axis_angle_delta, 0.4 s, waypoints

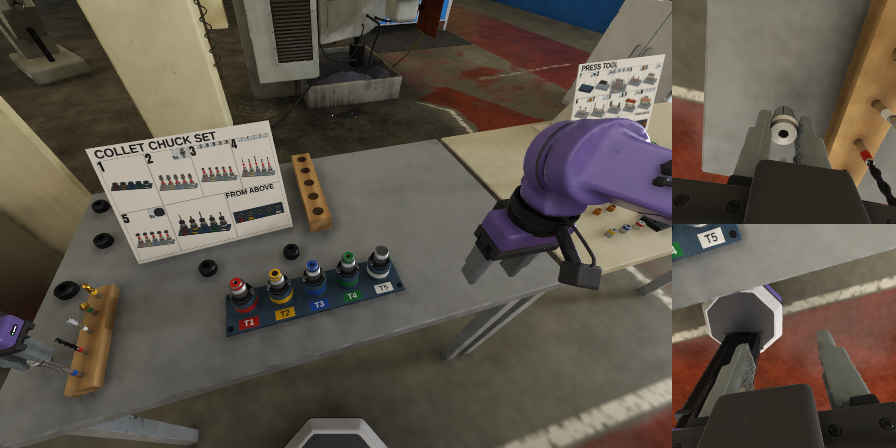R 356 -247 1104, 1 0 -100, 19 -98 0, 59. L 277 588 909, 0 0 -100, 33 -95 0, 25. Base. Head 0 49. Camera 128 0 1473, 66 0 -75, 0 -100 0

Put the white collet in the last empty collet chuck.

right position: 0.0 0.0 0.0; rotation: 0.48 0.06 0.88 0.1
left position: 0.4 -0.3 12.2; rotation: -0.14 0.75 -0.65 0.1; gripper: 0.0
base: 0.0 0.0 0.0
